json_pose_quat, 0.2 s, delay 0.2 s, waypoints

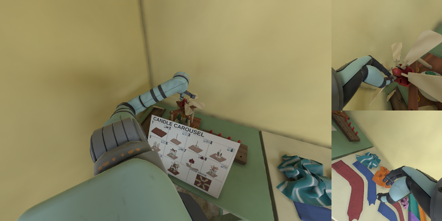R 482 -417 334, 9 -3 -100, 80 59 5, 32, tips 13 17 104, 20 61 105, 6 62 105. L 398 524 267, -4 18 -98, -79 -61 -8, 0, tips 14 -33 104, 14 -45 105, 6 -38 53. Base. Head 61 41. Camera 53 74 678, 34 66 -67, 87 -48 -4
{"right": {"position": [0.482, -0.417, 0.334], "rotation": [0.045, 0.451, 0.891, 0.008], "gripper": 0.032, "thumb": [0.013, 0.017, 0.104], "index": [0.020, 0.061, 0.105], "middle": [0.006, 0.062, 0.105]}, "left": {"position": [0.398, 0.524, 0.267], "rotation": [0.073, -0.894, 0.438, 0.060], "gripper": 0.000, "thumb": [0.014, -0.033, 0.104], "index": [0.014, -0.045, 0.105], "middle": [0.006, -0.038, 0.053]}, "base": [0.000, 0.000, 0.000], "head": [1.066, 0.718]}

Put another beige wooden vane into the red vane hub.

{"right": {"rotation": [0.042, 0.454, 0.890, 0.006], "gripper": 0.033, "middle": [0.006, 0.062, 0.106]}, "left": {"position": [0.399, 0.523, 0.260], "rotation": [0.089, -0.884, 0.455, 0.065], "thumb": [0.016, -0.043, 0.101], "index": [0.016, -0.035, 0.101]}, "head": [1.059, 0.719]}
